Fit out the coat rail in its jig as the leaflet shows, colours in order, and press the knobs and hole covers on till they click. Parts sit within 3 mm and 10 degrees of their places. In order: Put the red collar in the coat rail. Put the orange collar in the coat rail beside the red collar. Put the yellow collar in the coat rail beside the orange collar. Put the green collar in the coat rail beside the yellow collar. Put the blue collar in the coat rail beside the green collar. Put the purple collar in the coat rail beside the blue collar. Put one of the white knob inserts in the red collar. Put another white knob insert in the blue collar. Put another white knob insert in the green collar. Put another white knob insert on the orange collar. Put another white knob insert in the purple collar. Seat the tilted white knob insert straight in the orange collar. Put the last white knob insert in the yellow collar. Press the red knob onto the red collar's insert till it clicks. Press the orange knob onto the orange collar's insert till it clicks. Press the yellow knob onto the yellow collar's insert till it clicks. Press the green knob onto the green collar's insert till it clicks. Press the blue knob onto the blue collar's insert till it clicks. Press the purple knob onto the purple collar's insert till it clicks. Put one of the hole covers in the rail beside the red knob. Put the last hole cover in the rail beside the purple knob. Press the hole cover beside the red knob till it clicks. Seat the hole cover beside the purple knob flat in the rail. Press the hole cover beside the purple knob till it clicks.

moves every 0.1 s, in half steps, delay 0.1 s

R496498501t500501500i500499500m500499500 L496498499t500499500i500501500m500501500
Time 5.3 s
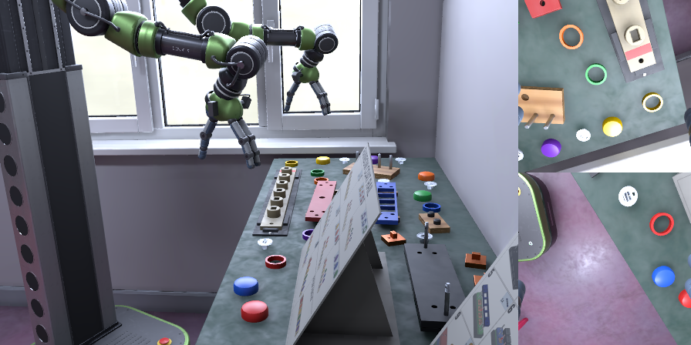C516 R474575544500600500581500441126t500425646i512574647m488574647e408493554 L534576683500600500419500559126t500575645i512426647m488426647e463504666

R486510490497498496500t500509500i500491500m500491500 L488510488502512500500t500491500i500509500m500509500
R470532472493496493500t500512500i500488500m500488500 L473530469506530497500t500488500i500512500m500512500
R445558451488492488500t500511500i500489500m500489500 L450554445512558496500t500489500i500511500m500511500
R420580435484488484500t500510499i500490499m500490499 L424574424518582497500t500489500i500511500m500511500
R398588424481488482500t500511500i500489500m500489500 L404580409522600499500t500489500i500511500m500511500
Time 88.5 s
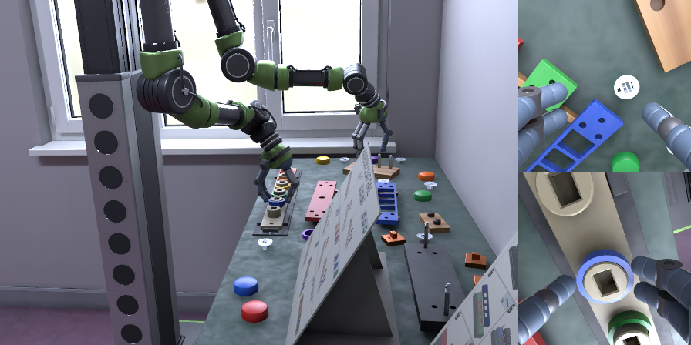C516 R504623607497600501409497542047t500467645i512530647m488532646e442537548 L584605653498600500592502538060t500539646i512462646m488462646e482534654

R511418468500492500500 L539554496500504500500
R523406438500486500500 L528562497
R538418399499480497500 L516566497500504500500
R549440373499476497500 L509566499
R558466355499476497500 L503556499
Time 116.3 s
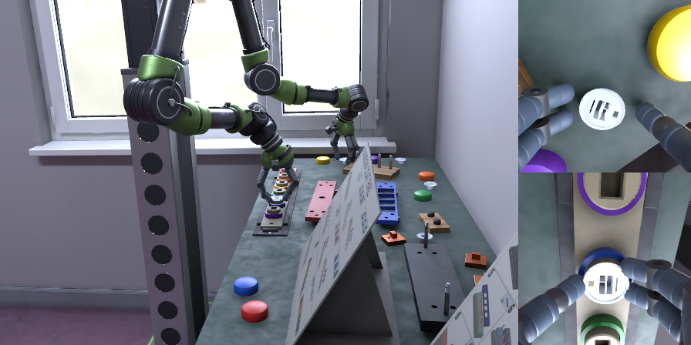C516 R504623607496600502400496502027t500477644i512521646m488522646e436541542 L572630720501600498449503586050t500534646i512467646m488467646e499550688

Rt500509498i500493499m500491498 Lt500496500i500503500m500503500
Rt500504499i500497499m500497499 Lt500489500i500511500m500511500
Rt500499500i500501500m500501500 Lt500496499i500502500m500503500
Rt500498500i500502500m500502500 Lt500498500i500501500m500502500
Rt500497500i500503500m500503500 Lt500496500i500505500m500505500
Rt500496500i500504500m500504500 Lt500493499i500505499m500505499
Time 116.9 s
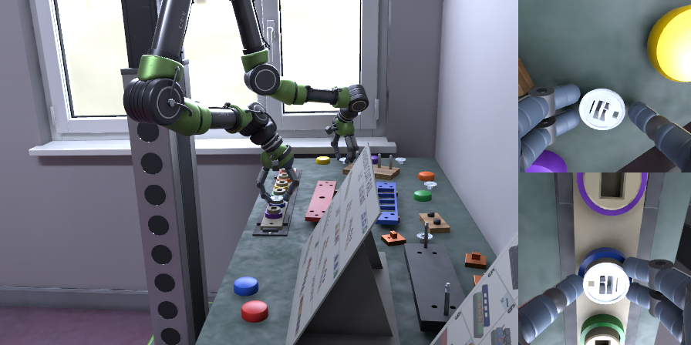C516 R504623607496600502400496502032t500475645i512523646m488524646e436541543 L572630720501600498449502586039t500528645i512472646m488472647e499550688

Rt500492500i500510500m500509500 Lt500498500i500502500m500502500
Ri500508500m500507500 Lt500498500i500501500m500501500
Rt500495501 Lt500494498i500505499m500506499
Rm500502501 Lt500488496i500509498m500510498
Lt500487495i500510497m500511497
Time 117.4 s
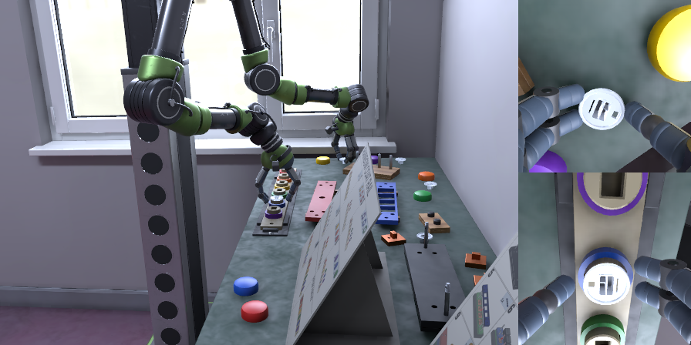C516 R504624607497600502400496502048t500467645i512532646m488532646e436541543 L572630720501600498449502586030t500523645i512476646m488476646e499550688

Lt500487496i500510497m500511497
Ri500501501 Lt500488497
hold
R498498499 L498496499t500489497
R498484499 L498470499500508500500
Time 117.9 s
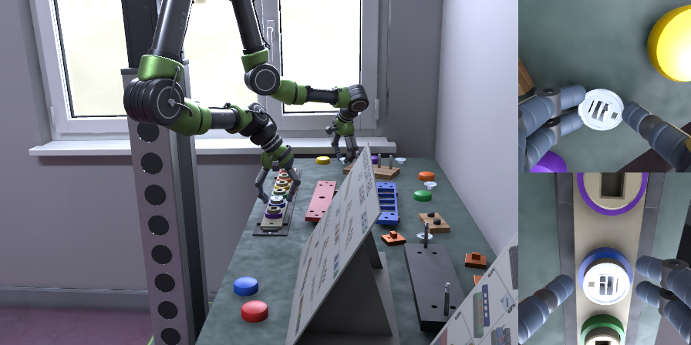C516 R504624607497600502400496502050t500466646i512533647m488533647e436541543 L572630720501600498449502586028t500522645i512477646m488476646e499550688

R500464500500502500500 L498438499500518500500t500490497i500508498m500510497
R509428492500512500500 L495396496500536500500t500491497
R521400482500522500500 L488370486500550500500m500509497
R551404460500532500500 L468382456500562500500i500507498
R581430438498536499500 L444414421500566500500m500509498
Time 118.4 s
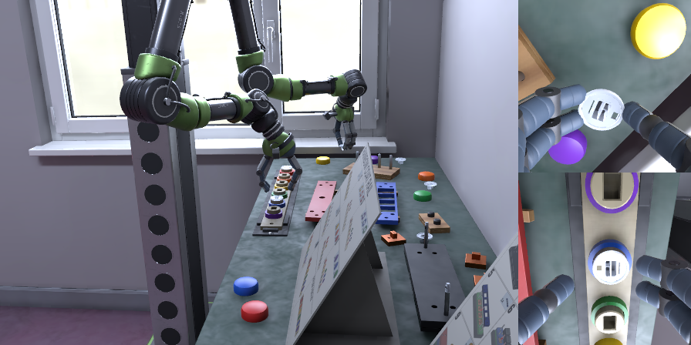C516 R506612605497600502400497509050t500466646i512533647m488533647e434541542 L571614719501600498467503594029t500522645i512477646m488477646e493551687

R606462421498538499500 L422452391500570500500
R619482411498540499500 L411476372498570499500
R625492406498540499500 L405490364497570501500
R628498405496540499500 L404498362497570501500
R628500403496540499500 L402500361497570501500
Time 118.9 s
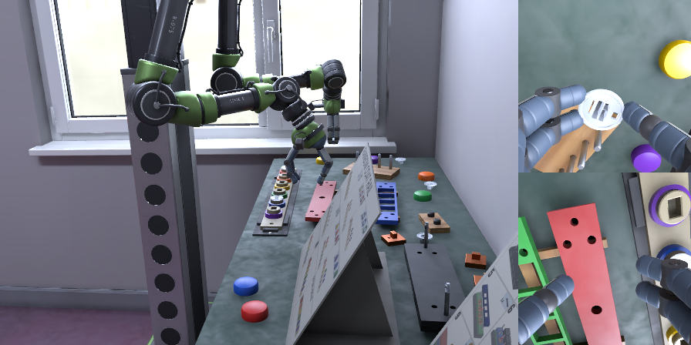C516 R527606590497600503406496535050t500466646i512533647m488533647e431545561 L556605697500600498512502599029t500522645i512477646m488476647e471551684

R628500403496540499500 L402500361497570501500
R628500403498540499500 L402500361497570501500
R628498405498540499500 L402502361497570501500
R628498405498540499500 L402502361497570501500
R628498405496540499500 L402502361497570501500
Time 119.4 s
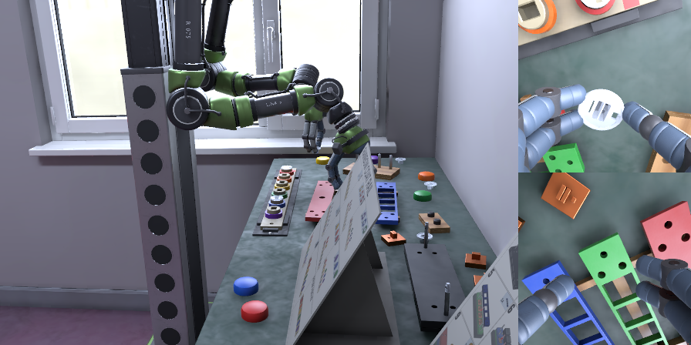C516 R552606571498600504419496558050t500466646i512533647m488533647e451551575 L538605670498600499556502583029t500522645i512477646m488476647e455546699

R628500405496540499500 L403502359497570501500
R628500405496538499500 L401502358497570501500
R627506407498538499500 L401502358497570503500
R622516409498540499500 L400504360497570503500
R597548427498538499500 L410522374497568503500
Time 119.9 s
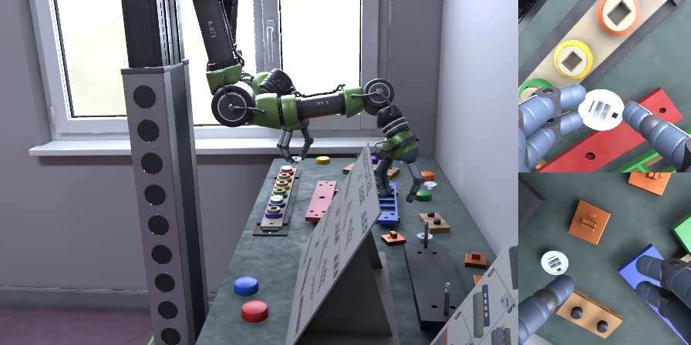C516 R578607553498600503437496578050t500466646i512533647m488533647e479550574 L520606643498600499588502548029t500522645i512477646m488476647e468546713

R570580445498538499500 L421544392499566504500
R538592468498530499500 L444562427499554504500t500492498
R517584487498522499500 L466568457497540503500
R503556497 L484552484497524501500
R499530502499506497500 L493532496
